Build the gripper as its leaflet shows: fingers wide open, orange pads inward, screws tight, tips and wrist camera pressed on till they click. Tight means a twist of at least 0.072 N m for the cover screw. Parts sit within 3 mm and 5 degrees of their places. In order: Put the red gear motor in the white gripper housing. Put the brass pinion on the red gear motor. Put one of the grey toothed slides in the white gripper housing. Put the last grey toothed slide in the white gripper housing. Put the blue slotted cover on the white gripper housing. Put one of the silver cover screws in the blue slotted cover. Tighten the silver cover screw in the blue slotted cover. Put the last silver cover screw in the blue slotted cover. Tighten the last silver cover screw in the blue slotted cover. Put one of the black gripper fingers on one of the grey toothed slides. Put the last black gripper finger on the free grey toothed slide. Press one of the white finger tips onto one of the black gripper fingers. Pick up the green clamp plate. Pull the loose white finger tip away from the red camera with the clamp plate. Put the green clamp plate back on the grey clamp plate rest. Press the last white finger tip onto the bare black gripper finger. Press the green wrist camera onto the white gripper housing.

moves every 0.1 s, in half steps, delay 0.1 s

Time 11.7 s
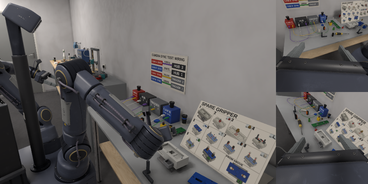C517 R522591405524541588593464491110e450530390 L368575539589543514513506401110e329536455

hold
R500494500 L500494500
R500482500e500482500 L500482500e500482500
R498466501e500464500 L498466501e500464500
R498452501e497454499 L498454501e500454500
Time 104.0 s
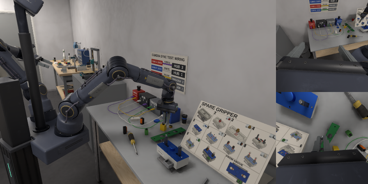C517 R544623483499600500414499551008e478536453 L334554589587543523522505403110e303514502

R522516398
R525520401
R527524413
R525528429
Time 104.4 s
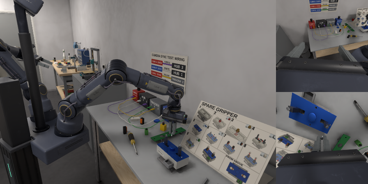C517 R549627461499600500414499551008e478540445 L334554589587543523522505403110e303514502

R519526453
R509522478
R502514493
hold
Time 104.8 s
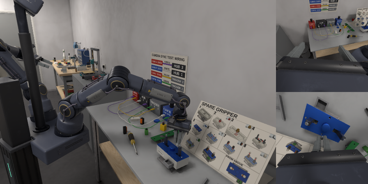C517 R553633450499600500414499551008e481546442 L334554589587544523522506403110e303514502

hold
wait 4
R498496501
hold
hold
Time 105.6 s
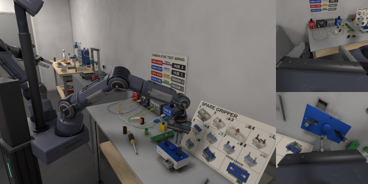C517 R553633450500600500414500551008e481546442 L334554589587544523523506403110e303514502

hold
R498500501
R498502501
R498504501
R498504501
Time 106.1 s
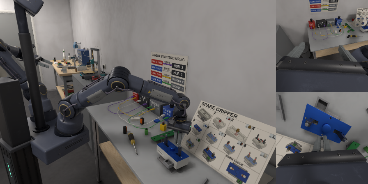C517 R553634450500600500414500551008e481546442 L334554589587544523523506403110e303514502

R498506501
R496508501
R496510501
R497510499
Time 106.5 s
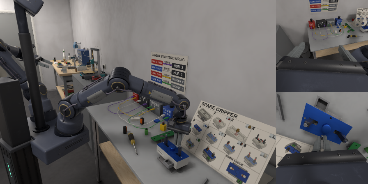C517 R553635450500600500414500551008e481547442 L334554589587544523523506403110e303514502

R497510499
R498508501
R498508501
R498510501
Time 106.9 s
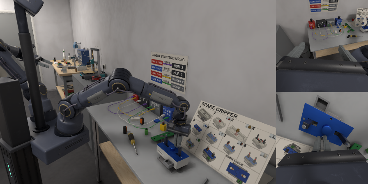C517 R553638450499600500414500551008e482547442 L334554589587543523523506403110e303514502

R498510501
R498498501
R500498500
hold
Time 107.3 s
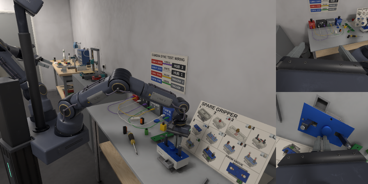C517 R553639450499600500414500551008e482548442 L334554589587543523523506403110e303514502

hold
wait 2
R500498500500506500500
R500498500500542500500
R501498502497582499500
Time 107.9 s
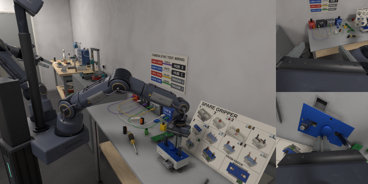C517 R553639450499600500416499555008e482548442 L334554589587543523523506403110e303514502

R501498502497604499500
R501498502499604498500
R501498502499606498500
R500498500499606498500
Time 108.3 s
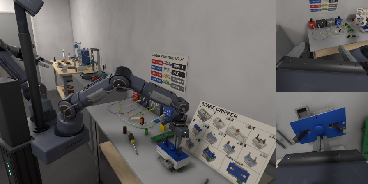C517 R553639450499600499474500597008e483546446 L334554589587543523523506403110e303514502

R501498502500604500500e502498512
R501498502500604500500
R501498502499606498500
R501498502499606498500
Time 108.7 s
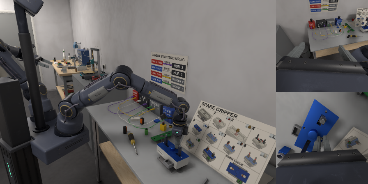C517 R553639450499600500549501587008e483546449 L334554589587543523523506403110e303514502

R501498502499606498500
R501498502499606498500
R501498502499606498500
R501498502499606498500
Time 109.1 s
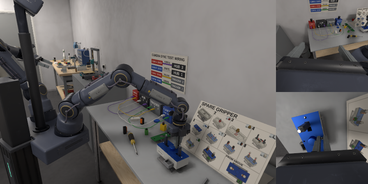C517 R553639450499600500596501530008e484544454 L334554589587543523523506403110e303514502

R501498502499608498500e502498516
R501498502499604498500
R501498502499604498500
R501498502499602498500
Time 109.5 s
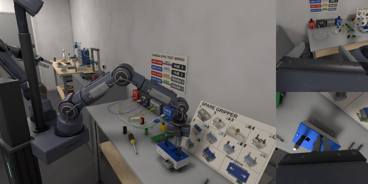C517 R553639450499600500589501454008e484544458 L334554589587543523523506403110e303514502

R501500502499606498500
R501500502499600498500
R501498502499564498500
hold
